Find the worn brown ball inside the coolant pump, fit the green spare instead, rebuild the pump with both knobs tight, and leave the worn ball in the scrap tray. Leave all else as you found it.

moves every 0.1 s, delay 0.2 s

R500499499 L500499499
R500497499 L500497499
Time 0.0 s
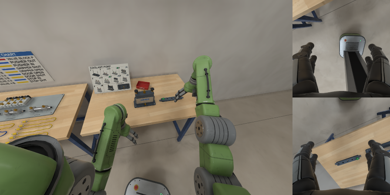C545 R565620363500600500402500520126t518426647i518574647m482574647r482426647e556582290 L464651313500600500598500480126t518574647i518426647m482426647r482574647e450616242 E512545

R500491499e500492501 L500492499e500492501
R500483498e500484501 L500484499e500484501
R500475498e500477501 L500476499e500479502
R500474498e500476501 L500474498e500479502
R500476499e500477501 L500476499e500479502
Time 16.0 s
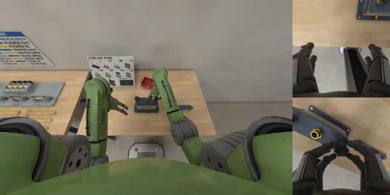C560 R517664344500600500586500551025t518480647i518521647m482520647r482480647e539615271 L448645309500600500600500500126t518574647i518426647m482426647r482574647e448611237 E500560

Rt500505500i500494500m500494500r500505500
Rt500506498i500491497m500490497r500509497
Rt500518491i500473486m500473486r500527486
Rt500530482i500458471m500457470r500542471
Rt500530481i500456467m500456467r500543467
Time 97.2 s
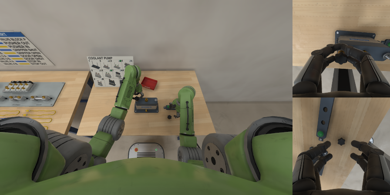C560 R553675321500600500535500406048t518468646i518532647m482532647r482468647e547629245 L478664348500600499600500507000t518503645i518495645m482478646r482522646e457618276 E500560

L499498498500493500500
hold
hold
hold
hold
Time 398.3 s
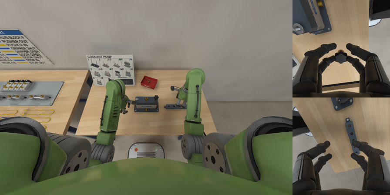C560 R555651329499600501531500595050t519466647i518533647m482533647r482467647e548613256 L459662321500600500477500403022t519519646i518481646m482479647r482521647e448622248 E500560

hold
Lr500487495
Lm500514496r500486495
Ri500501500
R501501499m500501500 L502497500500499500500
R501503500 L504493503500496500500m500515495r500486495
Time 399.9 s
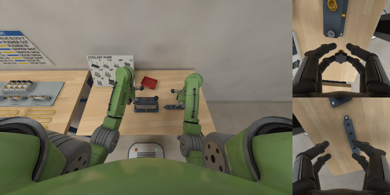C560 R558663331499600500531500595056t519464647i518536647m482536647r482464647e548620257 L473653335500600499515499401022t519519646i518481646m482479647r482520647e453615265 E500560

R503508500t500499500i500501500m500502500r500499500 L515499515501488499500
R502506500i500501500 L510500510501492499500e505499511
R501503500m500501500r500499500 L505499505501496499500m500519493
Lr500482494
hold
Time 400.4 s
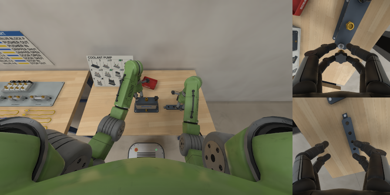C560 R560668332499600500531500595058t519463647i518537647m482538646r482463647e548623257 L482653345500600499537499407022t519519646i518481646m482479647r482520647e458615275 E500560

hold
Lm500520493
L500500499r500481494
L500501499
L500503498
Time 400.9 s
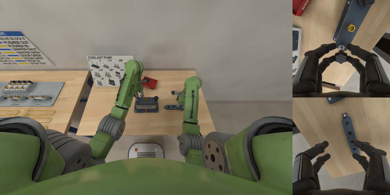C560 R560669332499600501531500595059t519462647i518537647m482538646r482463647e549623258 L482653345500600500538500407022t519519646i518481646m482480647r482521647e458615276 E500560

L500505497m500520492r500480493
L500506497
L499507497
L499506498r500479492
L499505499
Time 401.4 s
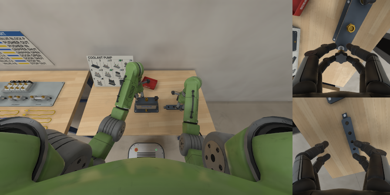C560 R560669332499600501531500595059t519462647i518537647m482538646r482463647e549623258 L482656345500600500538500407022t519519646i518481646m482480647r482521647e458616275 E500560

L500504499m500521492
Lr500478492
hold
Lr500478491
hold
L499500499r500477491
hold
L500501499m500522491
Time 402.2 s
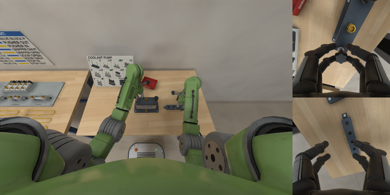C560 R560669332499600501531500595059t519462647i518537647m482538646r482463647e549623258 L482658345500600500538500407022t519519646i518481646m482480647r482521647e458618275 E500560

L500501499r500477490
L500501500
L499502499
L499502499r500476490
L499503499m500523491
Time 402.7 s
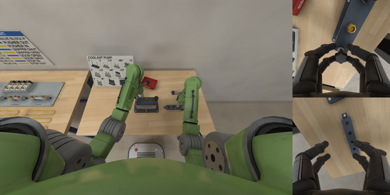C560 R560669332499600501531500595059t519462647i518537647m482538646r482463647e549623258 L483659345500600500538500407022t519519646i518481646m482480647r482520647e458619275 E500560

L499503499
L499503499
L499502500
L500501499m500523490
L500501499
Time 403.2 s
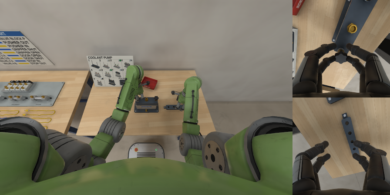C560 R560669332499600501531500595059t519462647i518537647m482538646r482463647e549623258 L482661345500600500538500407022t519519646i518481646m482480647r482520647e458620274 E500560

Lm500524490r500475489
hold
L499499499
hold
Lr500474489
Lm500524490
L500500499
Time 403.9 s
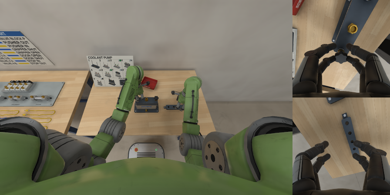C560 R560669332499600501531500595059t519462647i518537647m482538646r482463647e549623258 L482662345500600500538500407022t519519646i518481646m482480647r482520647e458621274 E500560

hold
Lm500525490r500473488
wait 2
L500500498500504500500
L501500497500510500500
L501500497500517500500m500525489
L501500496500522500500m500526489r500473488
L501499496500527500500r500472488
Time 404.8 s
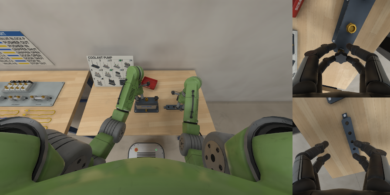C560 R560669332499600501531500595059t519462647i518537647m482538646r482463647e549623258 L483662345500600500532500405022t519519646i518481646m482480647r482520647e458620274 E500560

L501499495500532500500
L501500495500533500500
L500500495500533500500m500526489r500472487
L500500495500533500500e498492495
Re500503501 L499500494500534500500r500471487
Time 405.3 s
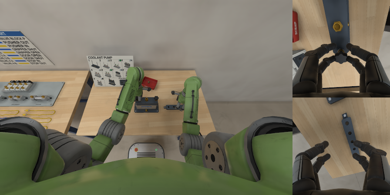C560 R560669332499600501531500595059t519462647i518537647m482538646r482463647e549623258 L483662343500600500481500402022t519519646i518481646m482480647r482520647e458619272 E500560

L499500495500534500500
L498500495500533500500m500527488
L498500495499533500500
L497500496499533500500
L497500496500533500500
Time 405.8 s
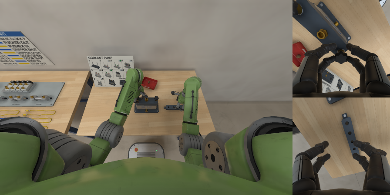C560 R560669333499600501531500595059t519462647i518537647m482538646r482463647e549624258 L482662340500600501428500431022t519519646i518481646m482480647r482520647e457616269 E500560

L497500497500534500500r500470486
L496500497500534500500
L496500498500533500500m500527488
L496500498500533500500e499502500
L496500499499533500500r500469486
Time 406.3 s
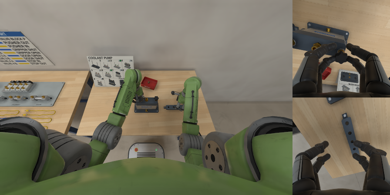C560 R560669332499600501531500595059t519462647i518537647m482538646r482463647e549624258 L480662339500600500401500485022t519519646i518481646m482480647r482520647e456614267 E500560

L496500499499533500500
L496500500500534500500m500528488e499501501
L495500500500533500500
L495500501500533500500e500502503
Re500497500 L496500501500533500500
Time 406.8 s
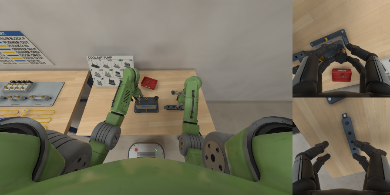C560 R560668332499600501531500595059t519462647i518537647m482538646r482463647e549624258 L477661340500600500410500545022t519519646i518481646m482480647r482520647e455612267 E500560

L497500502500534500500r500468485e500498503
L497500502500533500500e501502505
L498500502500533500500
L498500503500533500500
L499500503500533500500m500529487
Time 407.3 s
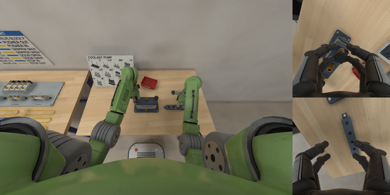C560 R560668332499600501531500595059t519462647i518537647m482538646r482463647e549623258 L475661341500600500453500588022t519519646i518481646m482480647r482520647e454612268 E500560

L499500504501533500500e501501505
Re500498500 L500500504501534500500
L500500504500534500500r500467484
L501500504500533500500e502499505
L501500503501533500500
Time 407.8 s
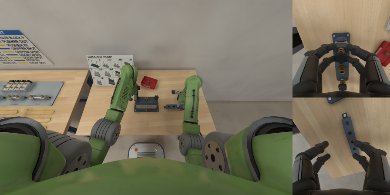C560 R560667332499600501531500595059t519462647i518537647m482538646r482463647e549623258 L475660344501600500512500599022t519519646i518481646m482480647r482520647e455610271 E500560

L501500503501533500500m500530487
L502501503500533500500
L503501502500533500500r500467484e502501504
Re500498500 L503500502501533500500
L503500502501533500500e502501502
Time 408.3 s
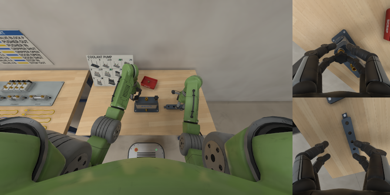C560 R560667332499600501531500595059t519462647i518537647m482538646r482463647e549623258 L476660346500600499567500574022t519519646i518481646m482480647r482520647e455608273 E500560

L503501501500533500500
L503500500500533500500m500531486r500466484e502503502
L504500500501533500500r500466484
L503500499501532500500
L503500499500529500500
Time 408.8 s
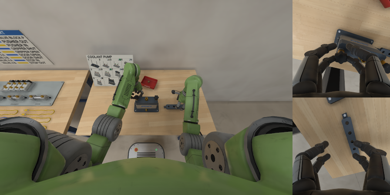C560 R560666333499600501531500595059t519462647i518537647m482538646r482463647e549622258 L478660347500600499598500521022t519519646i518481646m482480647r482520646e456607274 E500560

L503500499500525500500m500531486
L502500499500519499500
L501500499500513499500
L500500499500507500500m500532485
Lr500465483
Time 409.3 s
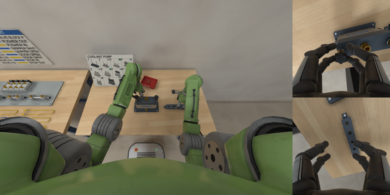C560 R560666333499600501531500595059t519462647i518537647m482538646r482463647e549622258 L480659347500600499596500472022t519519646i518481646m482480647r482520647e457605274 E500560

hold
hold
Lt500506500i500494500m500527487r500471485
Lt500512500i500489500m500520489r500477488
Lt500512500i500488500m500517490r500481489
Lm500515491r500483490
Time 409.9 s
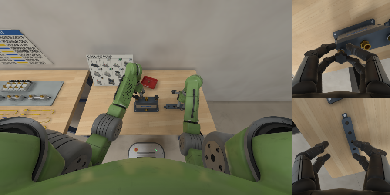C560 R560666333499600501531500595059t519462647i518537647m482538646r482463647e549622258 L480659347500600499594500467024t519520647i518480646m482480647r482520647e457605274 E500560

Lm500513493r500485492
Lm500511495r500487494
Lm500509496r500488495
Lm500507497r500490496
Lm500505498r500492497
Lm500503499r500494498
L499498500500497500500m500501499r500496498
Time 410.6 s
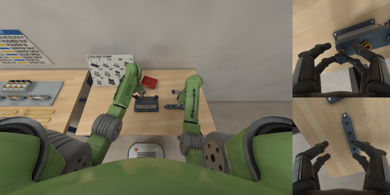C560 R560666332499600501531500595059t519462647i518537647m482538646r482463647e549622258 L480660347500600500594500467048t519532647i518468646m482479644r482521644e457605274 E500560

L498498500500490500500m500499500r500498499
L496499500500481500500m500498501r500500499
L495500500500471500500m500497501r500501500
L493500500500462500500m500496502r500503501
L492499498500455500500m500496502r500503502
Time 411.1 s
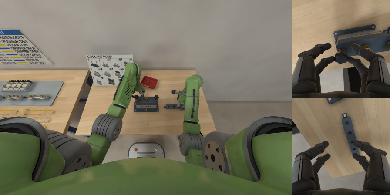C560 R560666332499600501531500595059t519462647i518537647m482538646r482463647e549622258 L479659348500600500599500487048t519532647i518468646m482476644r482523644e457606274 E500560

L492500497500452500500m500495501r500503501
L492501495500450500500m500496501r500503501
L494500493500450500500m500497500r500504501
L495499492500450500500m500498500r500504501
L496499491500450500500
